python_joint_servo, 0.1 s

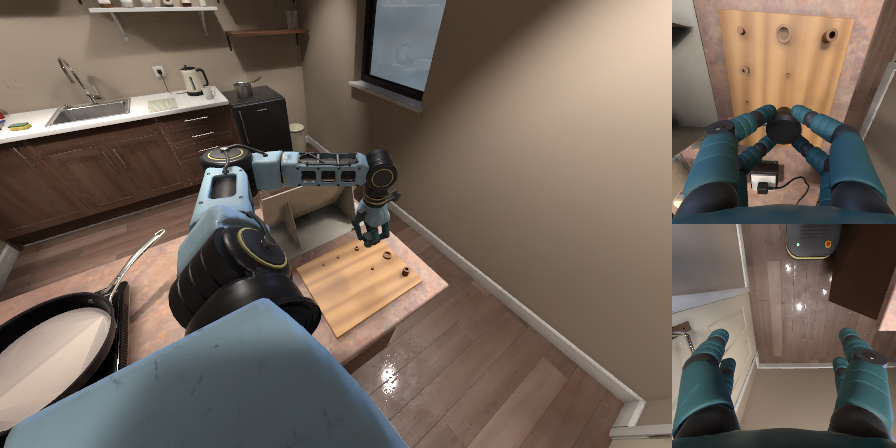R joints -31 146 33 94 -44 76 120, 485 -240 1285, 0 0 -100, 0 100 0, 112, tips 19 -66 131, 19 66 131, -19 66 131, -19 -66 131. L joints 39 82 -44 114 82 -88 122, 403 382 1101, 0 0 -100, 5 -100 0, 14, tips 19 15 130, 19 -15 130, -19 -15 131, -19 15 131. Torso joints 879. Base. Head 58 45. Camera 97 70 1582, 37 60 -71, 85 -53 0
right.servo_j([-0.543, 2.554, 0.569, 1.648, -0.771, 1.335, 2.100])
right.gripper.move(0.112)
right.move_thumb(0.019, -0.066, 0.131)
right.move_index(0.019, 0.066, 0.131)
right.move_middle(-0.019, 0.066, 0.131)
right.move_ring(-0.019, -0.066, 0.131)
left.servo_j([0.677, 1.436, -0.764, 1.992, 1.435, -1.537, 2.137])
left.gripper.move(0.014)
left.move_thumb(0.019, 0.015, 0.130)
left.move_index(0.019, -0.015, 0.130)
left.move_middle(-0.019, -0.015, 0.131)
left.move_ring(-0.019, 0.015, 0.131)
torso.move(0.879)
base.move(0.000, 0.000, 0.000)
head.move(1.011, 0.784)

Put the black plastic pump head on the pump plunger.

right.servo_j([-0.541, 2.553, 0.569, 1.650, -0.771, 1.334, 2.101])
left.servo_j([0.689, 1.626, -0.727, 2.091, 1.589, -1.523, 2.119])
left.gripper.move(0.000)
left.move_thumb(0.018, 0.006, 0.127)
left.move_index(0.020, -0.001, 0.125)
left.move_middle(-0.018, 0.001, 0.125)
left.move_ring(-0.018, -0.001, 0.125)
head.move(1.009, 0.784)
